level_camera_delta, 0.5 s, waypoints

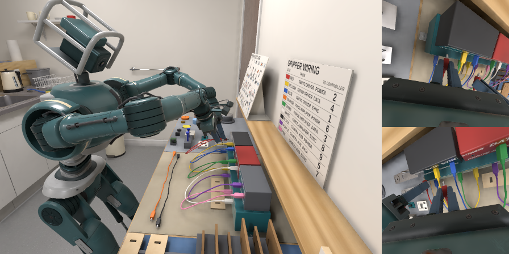R 104 361 807, 42 87 27, -9 34 -94, 11. L 139 394 888, 32 85 -41, -9 -41 -91, 11. Base. Camera 506, 0 36 93, 100 1 0

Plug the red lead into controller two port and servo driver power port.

R506553509500500500489 L500500500500500500489 B500500500
